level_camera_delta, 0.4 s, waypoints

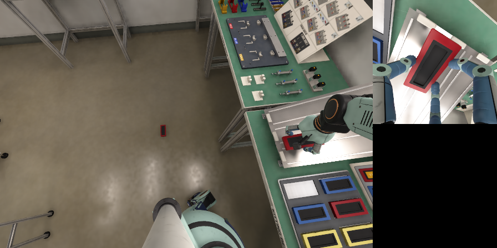R 443 556 165, 25 97 4, -13 0 99, 62, tips 0 -46 147, 30 19 145, -31 19 145. Base. Head 60 69. Camera 1504, 0 93 36, 100 0 0

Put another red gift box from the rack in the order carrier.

R518512368497500519484t500519497i499486498m500489498 E499500
